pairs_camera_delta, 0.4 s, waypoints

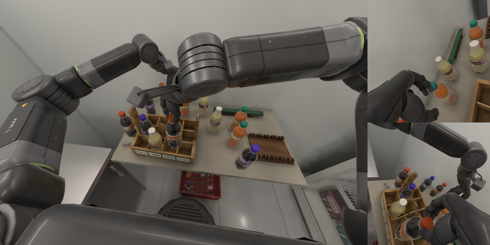R -36 -18 390, 1 64 76, -50 -66 56, 19, tips 15 28 124, 24 62 125, 6 63 126, -10 43 56, -22 42 51. L -37 -158 586, 0 65 76, -75 50 -43, 35, tips 15 -22 125, 24 -72 126, 6 -72 126, -10 -40 66, -21 -39 59. Head 7 50. Camera 1484, 0 -64 -77

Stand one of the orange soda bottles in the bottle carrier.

R: position x=-25 y=-7 z=+4 rotation rx=+0.2 ry=-0.3 rz=+0.2 grip=-15 thumb thumb_x=+1 thumb_y=+18 thumb_z=-5 index index_x=-2 index_y=-9 index_z=-3 middle middle_x=+0 middle_y=-10 middle_z=-4 ring ring_x=+0 ring_y=+0 ring_z=+0 little little_x=+1 little_y=-1 little_z=+1 | L: position x=+44 y=-22 z=+38 rotation rx=+0.4 ry=+0.8 rz=+1.0 grip=+1 thumb thumb_x=+0 thumb_y=+0 thumb_z=+0 index index_x=+0 index_y=+0 index_z=+0 ring ring_x=+0 ring_y=+0 ring_z=+0 little little_x=+0 little_y=+0 little_z=-1
